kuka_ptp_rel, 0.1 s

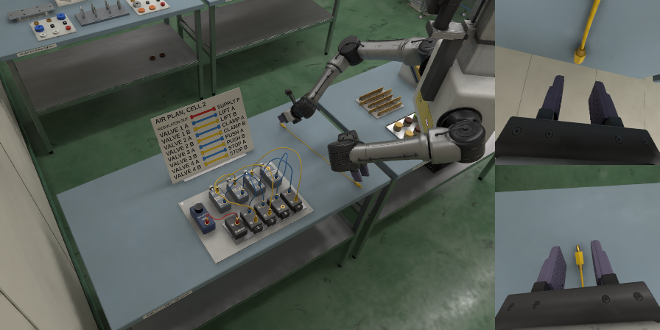R joints 58 41 -101 85 23 -70 -64, 557 -336 63, 47 -44 -77, -69 -73 0, 38. L joints 66 -5 -127 91 98 -79 54, 214 -4 62, -46 45 -77, -70 -72 0, 38. Torso joints 535. Base. Camera 666 1173 1422, 2 -65 -76, -100 -9 4

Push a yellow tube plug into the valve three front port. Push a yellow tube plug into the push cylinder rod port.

R: PTP_REL {A1 -0.32, A2 -0.46, A3 0.05, A4 -0.66, A5 -0.09, A6 0.09, A7 0.27}
L: PTP_REL {A1 -0.34, A2 0.09, A3 -0.12, A4 -0.51, A5 -0.15, A6 0.15, A7 -0.23}
